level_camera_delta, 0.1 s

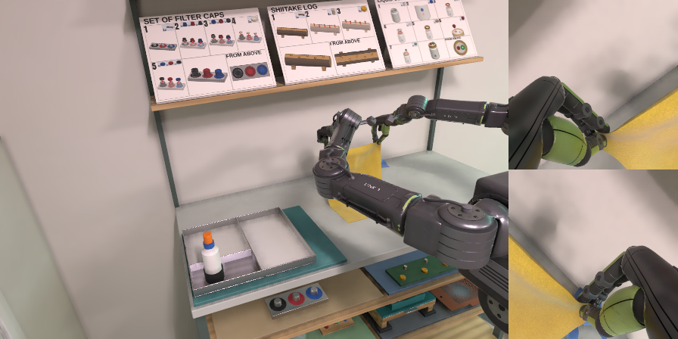R 455 468 1238, -8 96 27, -50 -28 82, 0, tips 15 36 124, 24 47 124, 7 48 126, -10 43 56, -22 42 51. L 252 467 1175, -10 96 28, 23 29 -93, 0, tips 15 -37 124, 25 -47 125, 6 -46 124, -10 -43 56, -22 -42 51. Base. Camera 699, -4 41 91, 100 9 0

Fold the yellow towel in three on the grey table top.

R503508500498500499501t504534483i494485492m497483489r499500500l501499501 L505509499498500499500t505464482i493515492m498515491r499500500l501501500 B500500500
